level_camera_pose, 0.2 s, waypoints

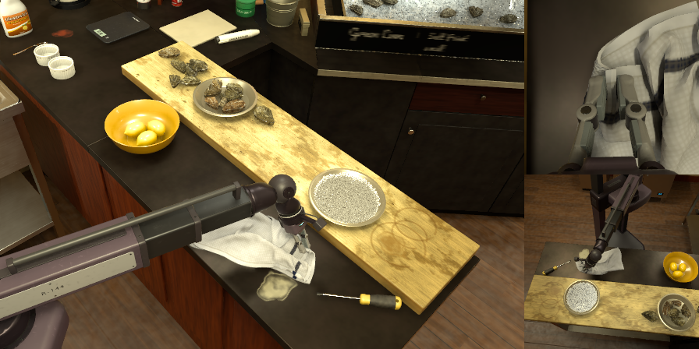R 187 1103 792, 39 88 -28, -60 1 -80, 9. Camera 1093, 5 72 69, 100 -6 0
R547776448539588472440501420009

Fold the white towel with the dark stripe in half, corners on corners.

R547776448539588472440501420008
